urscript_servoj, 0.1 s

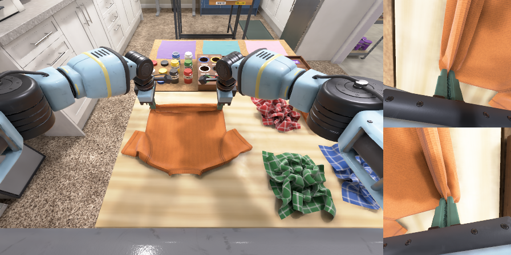R joints 112 10 -100 48 88 -71 -51, 683 -123 791, 14 0 -99, 99 0 14, 3. L joints 114 17 -103 53 90 -69 -53, 683 168 794, 14 0 -99, -99 0 -14, 3. Torso joints 377. Base. Head 0 53. Camera 199 0 1271, 61 0 -80, 0 -100 0
servoj([1.9622, 0.1823, -1.7453, 0.8355, 1.5286, -1.2391, -0.8860]) # right
rq_move(247) # right
servoj([1.9924, 0.2913, -1.7919, 0.9204, 1.5661, -1.2094, -0.9173]) # left
rq_move(247) # left
set_torso([0.377])
set_base([0.000, 0.000, 0.0000])
set_head([-0.0003, 0.9209])

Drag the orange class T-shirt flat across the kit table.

servoj([1.9508, 0.1480, -1.7395, 0.7563, 1.4869, -1.1741, -0.9143]) # right
rq_move(255) # right
servoj([1.9752, 0.2536, -1.7823, 0.8374, 1.5293, -1.1514, -0.9464]) # left
rq_move(255) # left
